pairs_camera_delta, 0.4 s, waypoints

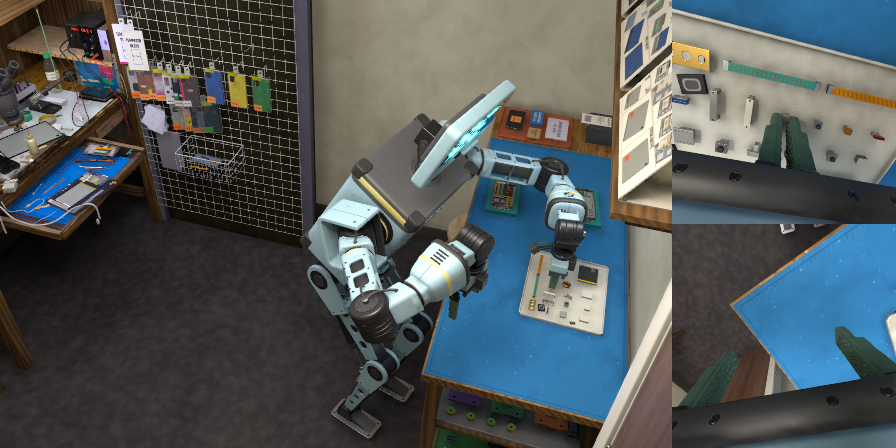R 336 201 1730, 0 76 65, 61 -51 60, 110. L 667 181 2033, -1 76 65, 36 -60 72, 7. Base. Camera 2329, 0 -76 -65

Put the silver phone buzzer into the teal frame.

R: position x=+0 y=+0 z=+0 | L: position x=+0 y=-8 z=-6 | base forward=+0 left=+0 turn_left=+0.0
